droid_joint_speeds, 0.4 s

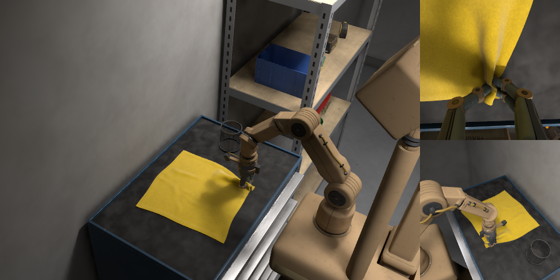R joints 3 36 103 -17 48 73, 381 -30 14, 1 -5 -100, 8 -100 5, 0, tips 0 -5 118, 10 9 121, -10 9 121. Torso joints 530. Camera -66 1009 1176, 38 -66 -65, -85 -53 4

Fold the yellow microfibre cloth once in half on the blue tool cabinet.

[-0.03, -0.08, 0.00, -0.02, 0.10, -0.01, 1.00, 0.000, 0.000, 0.000, 0.000, -0.003, -0.002, 0.000, 0.000, 0.000, 0.000]
